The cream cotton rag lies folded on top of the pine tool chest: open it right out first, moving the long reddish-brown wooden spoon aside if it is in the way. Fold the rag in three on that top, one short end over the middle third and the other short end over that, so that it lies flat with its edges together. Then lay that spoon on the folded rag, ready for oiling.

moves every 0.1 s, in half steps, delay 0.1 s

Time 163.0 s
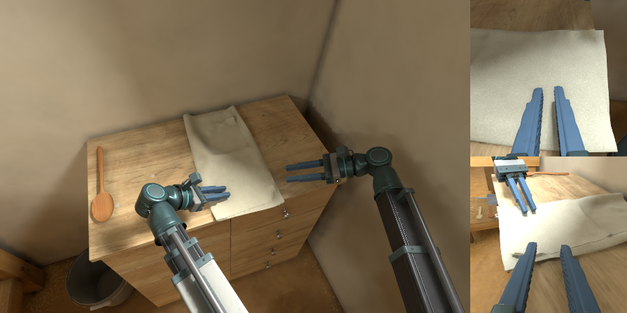C553 R539667364407537508509500600030e598644333 L497679356572556542550500414014e466644308

R501440498e504454501 L501440498e497454497
R501442498e502456501 L501442498e499456497
R501444498e502454501 L501444498e499454497
R503446497e502454501 L501446498e501454498
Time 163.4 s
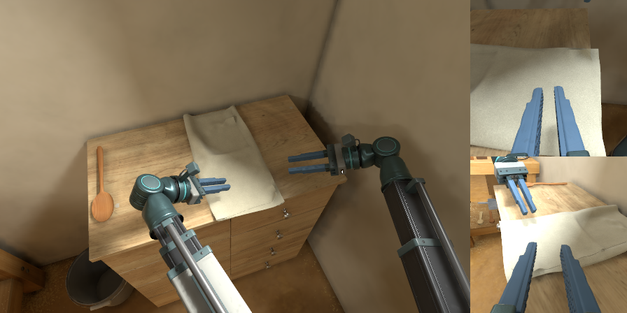C553 R539656364407535508509500600030e598633333 L497668356572554542550500414014e465633308

R503448497e502456501 L501448496e501456498
R501448498e500454500 L501448496e501454498
R501446498e499454502 L501446498e501454498
R501446498e500456500 L501446498e500456500
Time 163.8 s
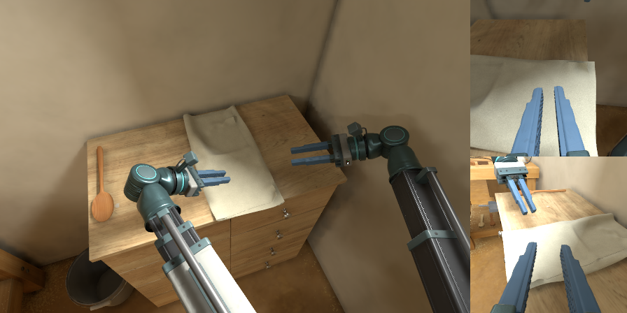C553 R539646364407535508509500600030e598623333 L497658356572555542550500414014e465623308

R501450496e500456500 L503450499e502456501
R501458498e497454501 L503458497e504454501
R501470498e497468501 L501472498e504468501
L501486498
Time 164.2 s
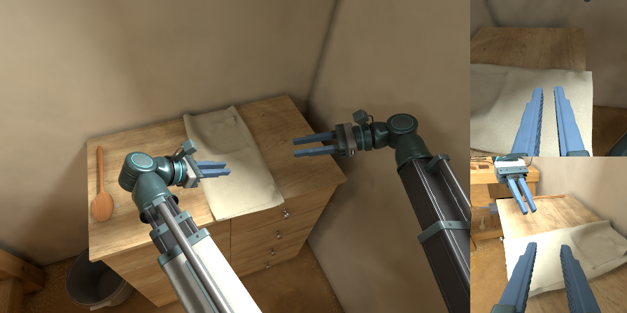C553 R539636364407536508509500600030e598613333 L497649356572556542550500414014e466613308

hold
hold
hold
L497498497501500503504
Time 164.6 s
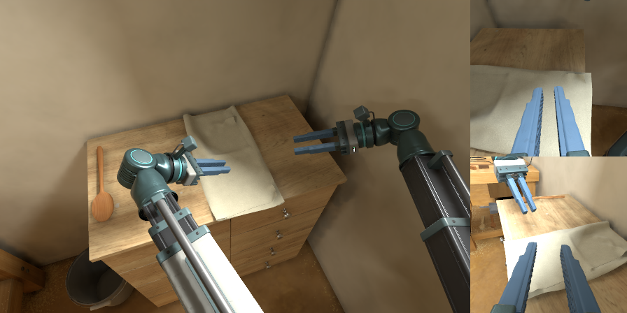C553 R539635364407537508509500600030e598612333 L497647356572556542550500414014e466612309

L482506498505506510500
L461516502509512518500
L437528504513520530500
L418538506517526537500
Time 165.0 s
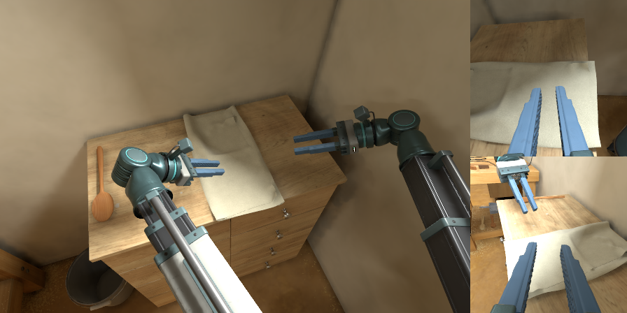C553 R539635364407536508509500600030e598612333 L491650357569560540545509411018e463612310

L410540505516530541500
L407540507516534541505
L407538507514536541500
L410534505512536540503
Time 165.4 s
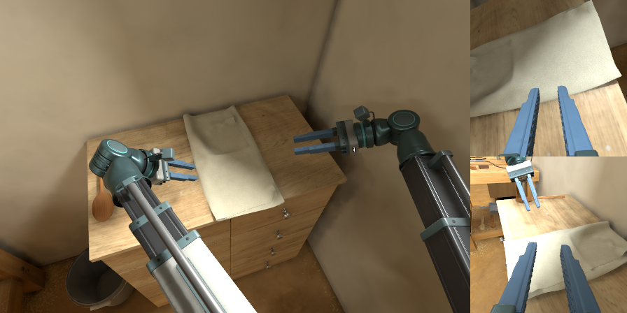C553 R539635364407537508509500600030e598612333 L471659358558574534517529406023e452612316

L410532505512538538500
L408530505511538537500
L408530505509540537500
L410528505507542536505
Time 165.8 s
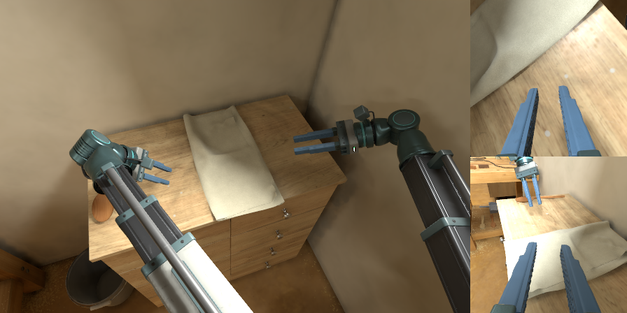C553 R539635364407537508509500600030e598612333 L452666360544586526482537409026e441612323

L409524507506542534500
L408522505504542533503
L408520505502544532500
L410516505500546532500
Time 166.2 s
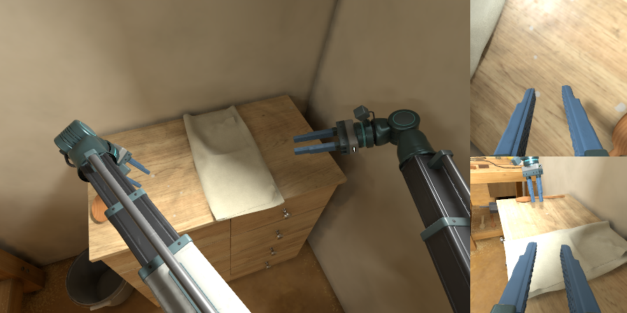C553 R539635364407537508509500600030e598612333 L432671362529594517446531421034e431612330

L407514507497546528500
L407510507495546528505
L409508507493548527500
L412504504493546527500
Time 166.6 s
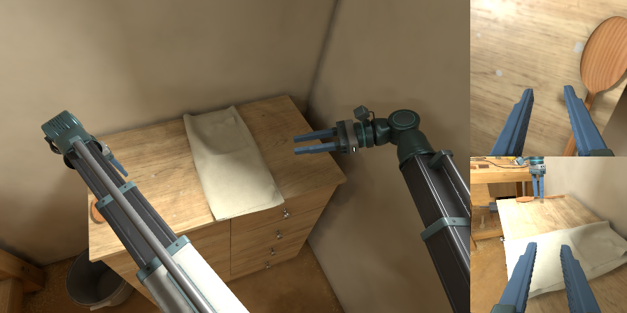C553 R539635364407537508509500600030e598612333 L412674363513599507418515444039e421612338

L427502503493538521500
L449500502493528515500
L472498501
L492498499499504504504
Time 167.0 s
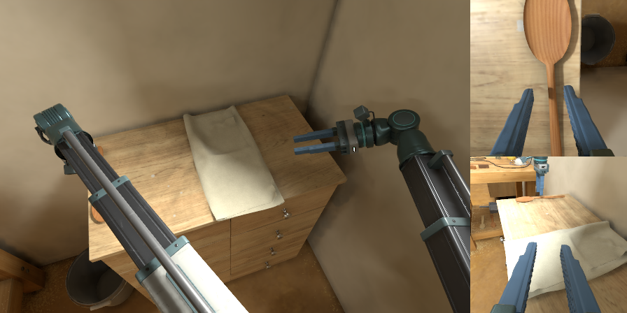C553 R539635364407537508509500600030e598612333 L398675365501600500406501467039e414612344

hold
hold
L501498498
L501498498502500501497
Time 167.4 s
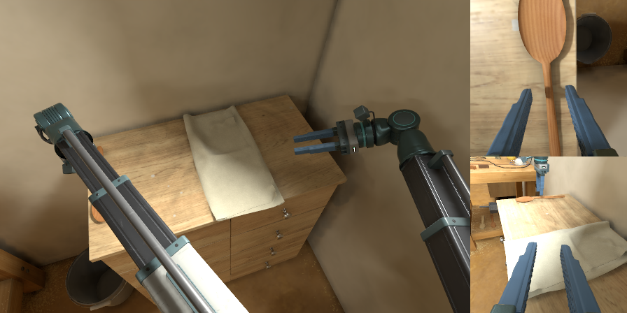C553 R539635364407537508509500600030e598612333 L398675365500600500406500467043e414612345

hold
hold
L501498498500500500507
hold
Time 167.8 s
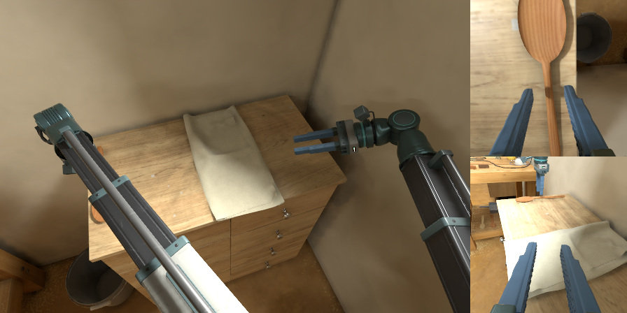C553 R539635364407537508509500600030e598612333 L398675365500600501406500467040e414612345

R501502496e500506500 L501502498e497506501
R501516496e500520500 L501516496e497520501
R501532498e499536502 L501532498e497536501
R501538498e499542502 L501538498e497542501
R501534498e499538502 L501534498e497538501
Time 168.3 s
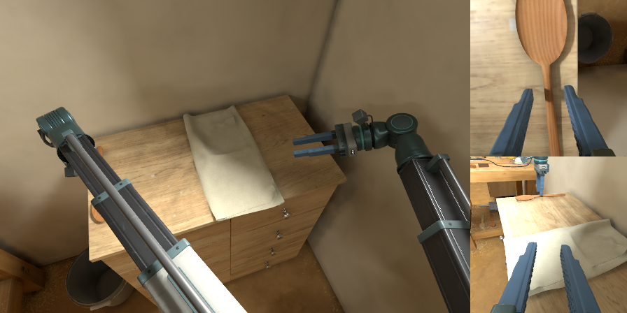C553 R539639364407537508509500600030e598615333 L398678365500600500406500467040e414615345

R501518496e499522502 L501518496e497522501
hold
hold
hold
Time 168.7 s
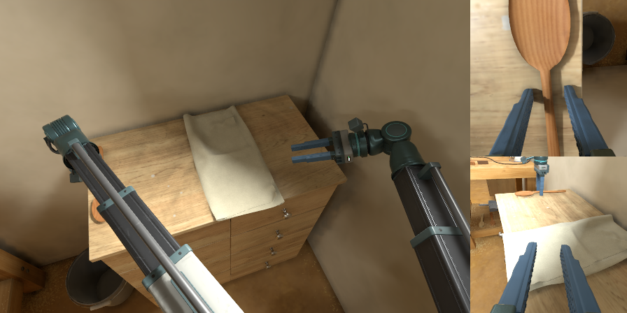C553 R539644364407536508509500600030e598621333 L398684365500600500406500467040e414621345

hold
R501498498 L501496498500500500460
hold
hold
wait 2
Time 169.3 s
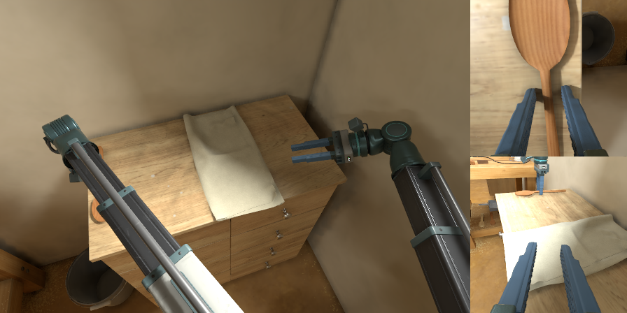C553 R539644364407537508509500600030e598620333 L398684365500600500406500467026e414620345

hold
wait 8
R503494499 L501494498
R503484499e499488502 L501484498e497488501
R501468496e499472502 L501468498e497472501
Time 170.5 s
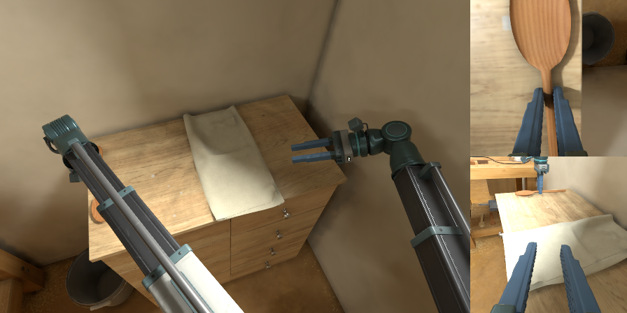C553 R539644364407537508509500600030e598620333 L398683365500600500406500467012e414620345

R501454496e500460500 L501452498e497460501
R501448496e499454502 L501446498e497454501
R501450498e499454502 L501448498e497454501
R501460498e499464502 L501458498e497464501
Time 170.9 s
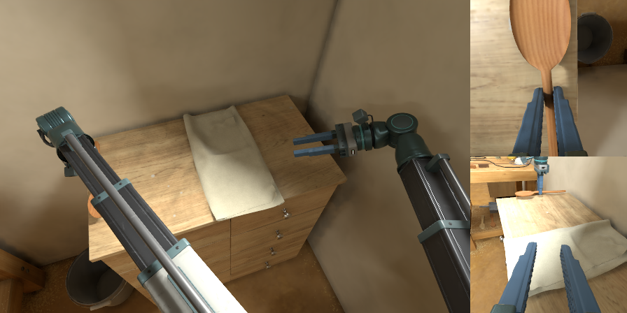C553 R539636364407536508509500600030e598613333 L398676365500600500406500467012e414613345

hold
hold
hold
hold
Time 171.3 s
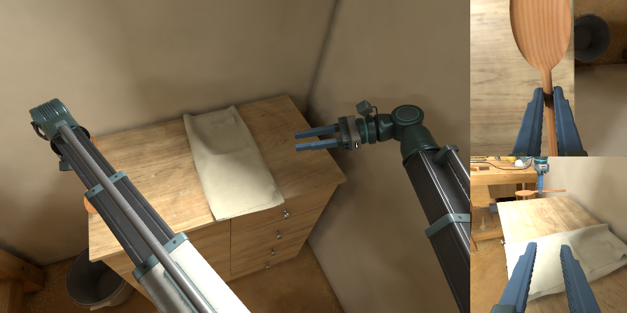C553 R539631364407537508509500600030e598608333 L398671365500600500406500467012e414608345

hold
L515494501
L532494505
L561496514
L585496523
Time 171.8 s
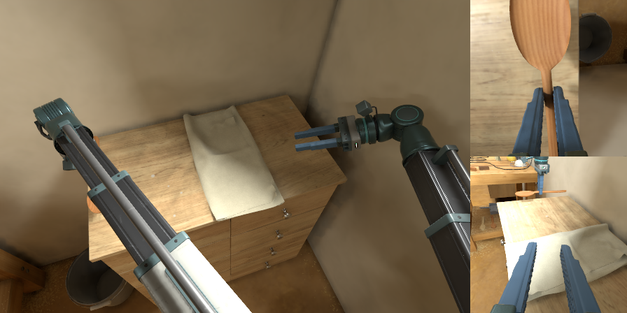C553 R539631364407537508509500600030e598608333 L401671365500600500406500467012e417608345

L597496525
L597496525
L597496525501500498500
L597496524
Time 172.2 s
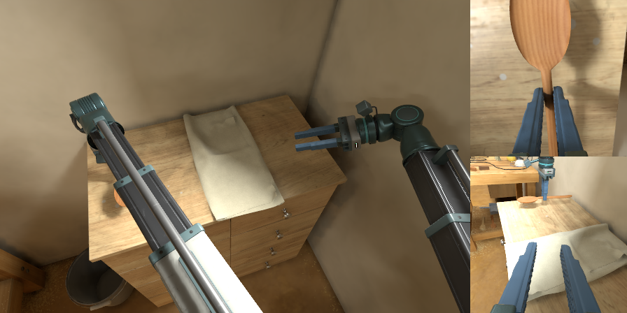C553 R539631364407537508509500600030e598608333 L420671371499600500406500467012e434608349

L597496525
L597496525
L597496525
L597496525
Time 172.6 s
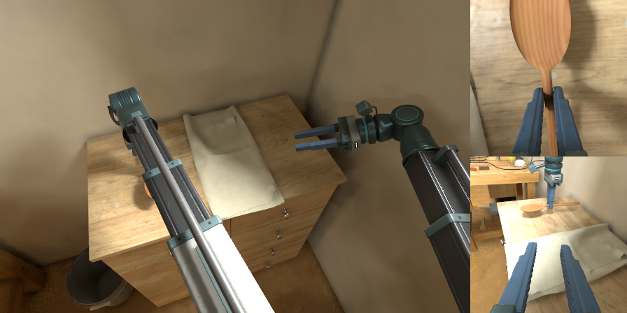C553 R539631364407537508509500600030e598608333 L440671376500600500406500467012e451608353

L597496525
L597496525
L597496525
L597496525
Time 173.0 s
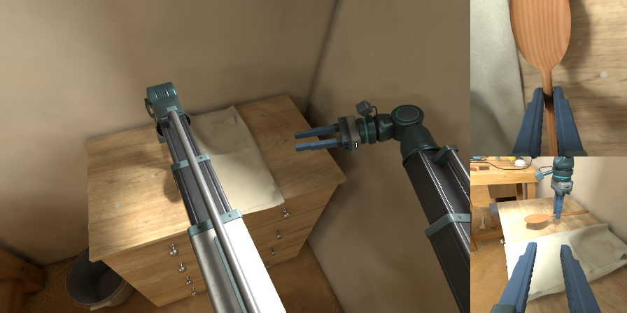C553 R539631364407537508509500600030e598608333 L461671382500600500406500467012e469608358

L597496525
L596496522
R501496496 L596496522
L592496523
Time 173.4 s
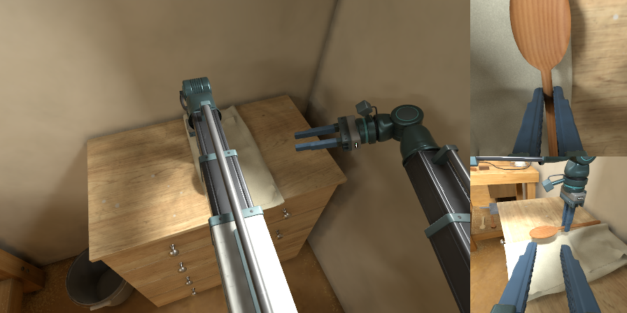C553 R539631365407537508509500600030e598608333 L481671388500600500406500467012e486608362

L572496518
L545496509
L520496503
hold
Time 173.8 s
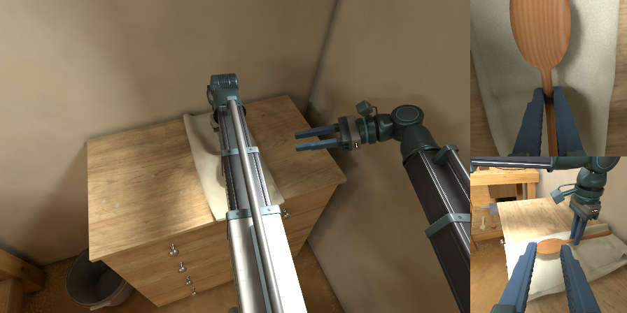C553 R539631364407537508509500600030e598608333 L496671392500600500406500467012e499608366

hold
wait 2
L501498496
R501506498e501512503 L501508496e499512502
R501524498e499528502 L501524498e499528502
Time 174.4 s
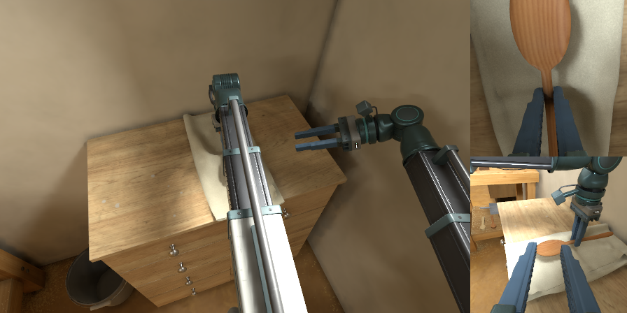C553 R539631364407537508509500600030e598608333 L497671392500600501406500467012e499608366

R501540496e499540502 L501540498e499540502
R501544496e500546500 L501544498e499546502
R501540496e500544500 L501540496e499544502
R501526498e499532502 L501526498e499532502
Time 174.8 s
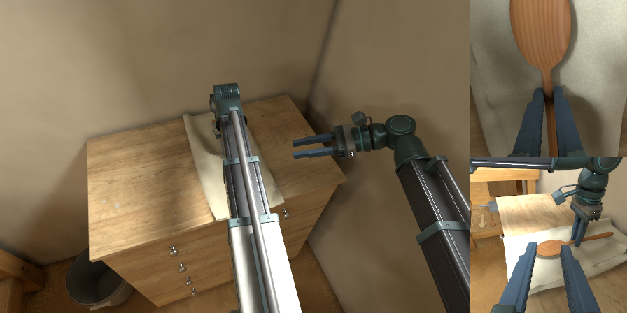C553 R539640364407537508509500600030e598616333 L497680392500600501406500467012e499616366

Re499514502 L501508498e499514502
R501498496 Le499502502
hold
hold
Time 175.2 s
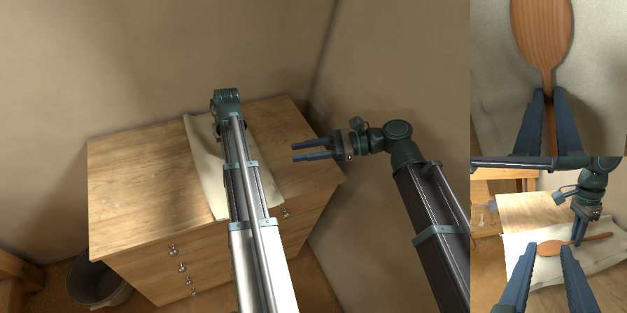C553 R539643364407537508509500600030e598619333 L497682392500600501406500467012e499619366

hold
L501498498500500500524
hold
hold
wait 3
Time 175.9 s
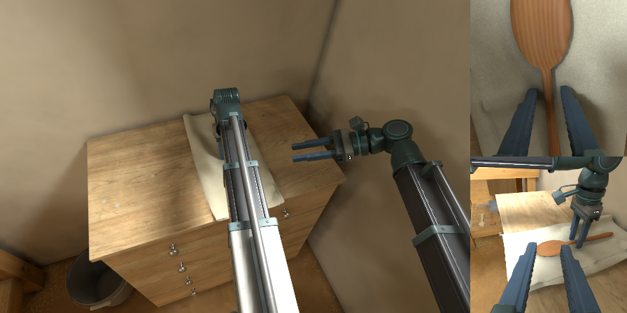C553 R539643364407537508509500600030e598619333 L497682392500600500406500467036e499619366

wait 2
R501494498 L501494496
R501484498e499488502 L501484496e500488500
R501466498e499472502 L501468498e499472502
R501452496e502460501 L501452498e499460502
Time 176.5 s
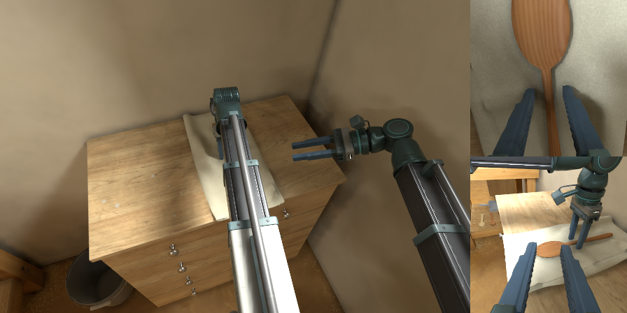C553 R539641365407537508509500600030e598619333 L497681392500600500406500467036e499619366

R501446496e502454501 L501446498e499454502
R501450496e500454500 L501450496e499454502
R501462498e499464502 L501460498e499464502
hold
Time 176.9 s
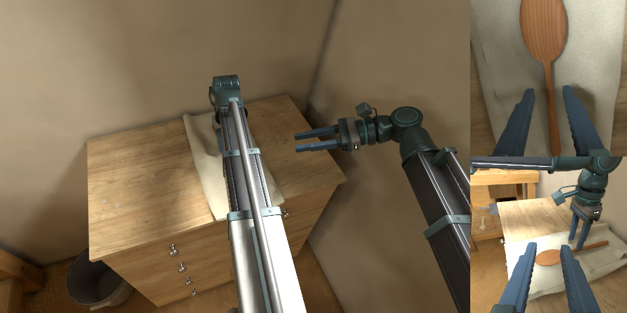C553 R539631364407537508509500600030e598609333 L497671392500600500406500467036e499609366

L501494498
hold
hold
hold
L483496488500496500504
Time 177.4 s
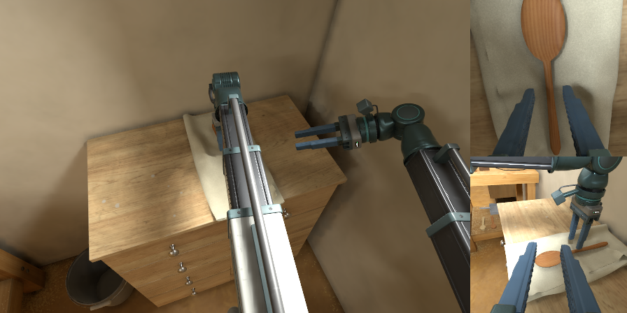C553 R539630364407537508509500600030e598607333 L497670392500600500406500467036e499607366

L460496476500494500503
L436496464500490500500
L420496456500488500505
L410496453500488500500
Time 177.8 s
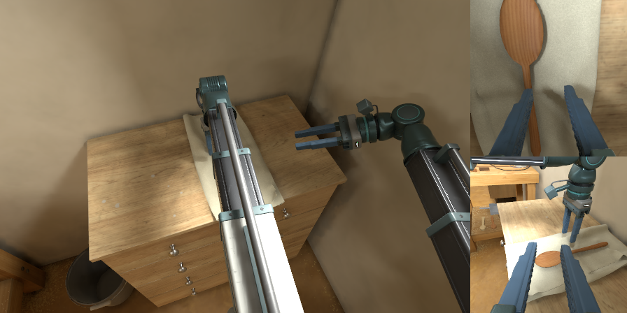C553 R539630364407537508509500600030e598607333 L487670387500600500408501462040e493607362

L409496452500486500503
L409496450499486502500
R501496496 L411496451499486502500
L411496451500486500500
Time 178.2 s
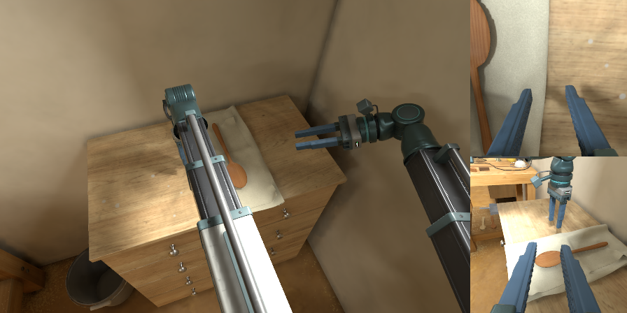C553 R539630365407537508509500600030e598607333 L468670377500600500412500453043e477607354

L410496453500486500504
L409496452499488502500
L409496450499488502500
L411496451500486500500
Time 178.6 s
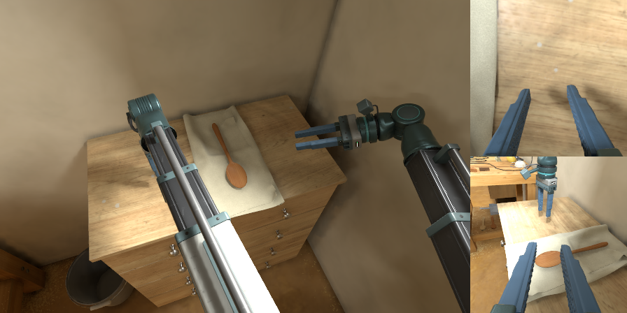C553 R539630364407537508509500600030e598607333 L448670367501600500417500445047e461607345

L415496452502486501503
L429496461501490503500
L449496470499492502500
L474496485
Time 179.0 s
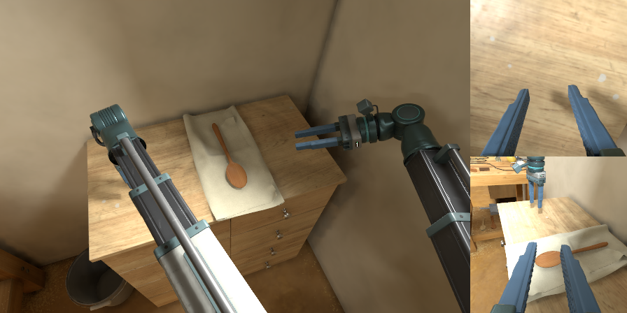C553 R539630364407537508509500600030e598607333 L432670359500600501422501438050e446607337

hold
hold
hold
hold
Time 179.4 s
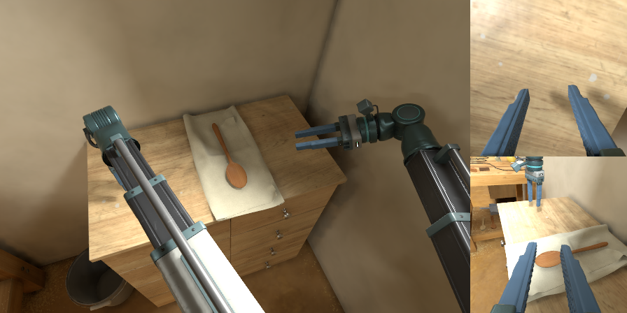C553 R539630364407537508509500600030e598607333 L430670358500600500423500437050e443607336

hold
hold
hold
hold
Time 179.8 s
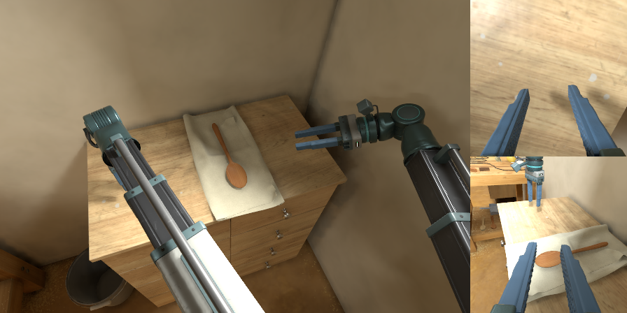C553 R539630364407537508509500600030e598607333 L430670358500600500423500437050e443607336

hold
hold
hold
hold
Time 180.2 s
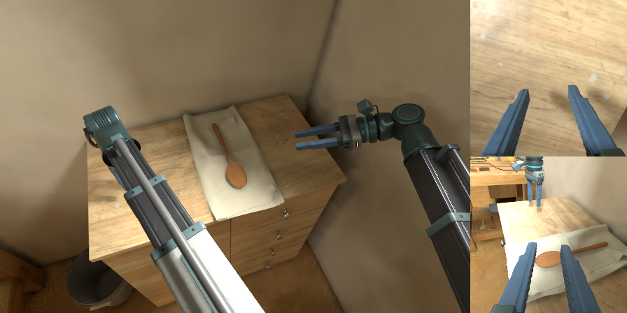C553 R539630364407537508509500600030e598607333 L430670358500600500423500437050e443607336

done
